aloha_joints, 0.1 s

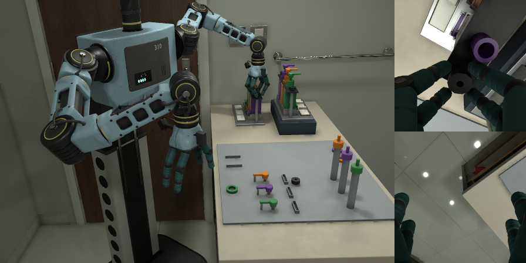R joints 55 45 -44 104 70 -114 -44, 471 -231 247, 0 0 -100, 0 100 0, 112, tips 19 -66 131, 19 66 131, -19 66 131, -19 -66 131. L joints 68 128 -94 110 96 -65 -132, 186 592 162, 0 0 -100, 37 93 0, 18, tips 19 16 131, 19 -18 131, -19 -18 131, -19 16 131. Torso joints 787. Base. Camera 983 -803 720, -58 69 -43, 78 63 -4
[1.180, 2.235, -1.642, 1.919, 1.676, -1.131, -2.302, 0.16, 0.019, 0.016, 0.131, 0.019, -0.018, 0.131, -0.019, -0.018, 0.131, -0.019, 0.016, 0.131, 0.968, 0.780, -0.770, 1.823, 1.224, -1.988, -0.773, 1.00, 0.019, -0.066, 0.131, 0.019, 0.066, 0.131, -0.019, 0.066, 0.131, -0.019, -0.066, 0.131, 0.787, 0.000, 0.000, 0.000]

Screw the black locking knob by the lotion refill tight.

[1.178, 2.246, -1.619, 1.918, 1.689, -1.154, -2.287, 0.14, 0.018, 0.016, 0.131, 0.019, -0.016, 0.131, -0.019, -0.015, 0.131, -0.019, 0.016, 0.131, 0.968, 0.781, -0.769, 1.824, 1.224, -1.988, -0.773, 1.00, 0.019, -0.066, 0.131, 0.019, 0.066, 0.131, -0.019, 0.066, 0.131, -0.019, -0.066, 0.131, 0.787, 0.000, 0.000, -0.001]
